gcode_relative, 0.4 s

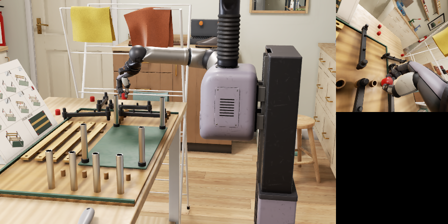R 478 -432 108, -4 -3 -100, 76 -65 -1, 13, tips 13 26 104, 20 52 105, 5 52 106, -9 36 46. Base. Camera 15 1358 556, 15 -95 -27, -99 -16 0

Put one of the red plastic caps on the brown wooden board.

G91 G1 X43.5 Y34.4 Z-11.1 A0.0 B0.0 C0.0 S0.0
M100 (thumb) 0.5 3.1 -0.5
M100 (index) -0.1 -1.0 -0.5
M100 (middle) -0.4 -1.8 -1.3
